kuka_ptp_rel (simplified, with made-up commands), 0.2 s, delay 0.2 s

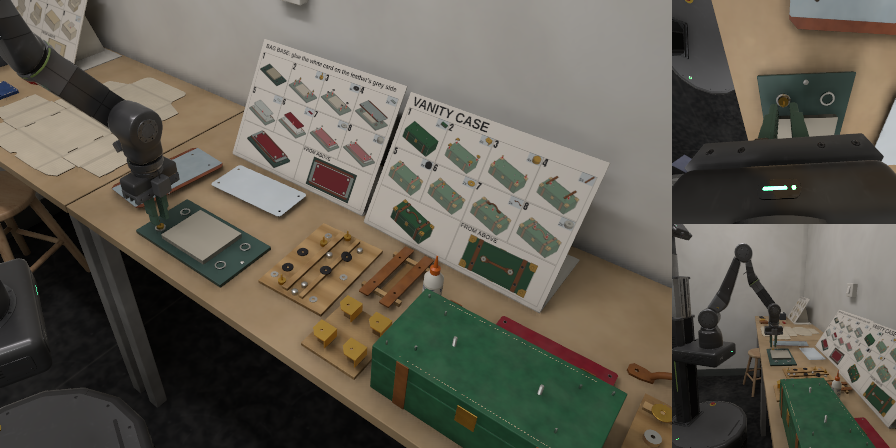R joints -23 35 107 0 38 87, 444 89 46, 0 0 -100, 90 44 0, 16. Torso joints 426. Base. Camera 312 -955 834, 37 68 -64, 88 -48 0

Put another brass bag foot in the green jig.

PTP_REL {A1 5.89, A2 1.35, A3 -3.30, A4 0.13, A5 1.93, A6 -0.94}
